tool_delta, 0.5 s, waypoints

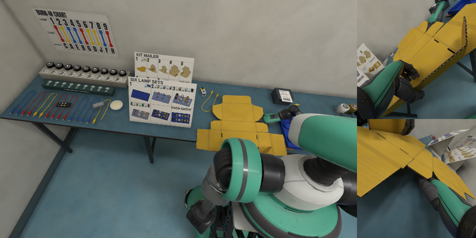R 641 957 619, -7 100 0, -100 -7 6, 30, tips 55 104 74, 27 143 97, 5 153 102, -18 145 97, -40 123 85. L 398 906 419, 2 98 17, -15 17 -97, 40, tips 15 -17 125, 21 -72 125, 4 -72 125, -12 -73 121, -28 -74 110. Base. Camera 1746, 4 82 58, 100 -5 0

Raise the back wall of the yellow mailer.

R500500500500500500501t501500500i500500499r500500500l501500500 L500500500500500500497t500496500i500500500m500500500r500500500l500499500 B500500500
